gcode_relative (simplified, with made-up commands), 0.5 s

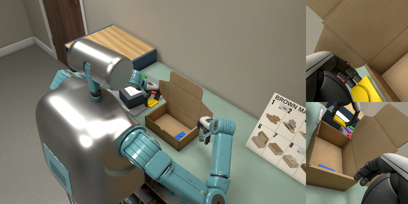R 446 -202 143, 7 11 -99, 50 86 14, 70, tips 15 5 124, 21 89 126, 4 89 125. L 448 140 122, 0 0 -100, -100 -1 0, 55, tips 15 -7 124, 21 -77 125, 4 -77 125. Base. Camera -326 -693 1146, 51 54 -67, 73 -69 0

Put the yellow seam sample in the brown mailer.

T1 G91 G1 X0.0 Y0.0 Z0.0 A0.0 B0.0 C0.0 S69.5
T2 G91 G1 X3.7 Y-111.2 Z-2.7 A0.0 B0.1 C-2.4 S40.2
T2 M100 (thumb) -1.5 0.5 0.4
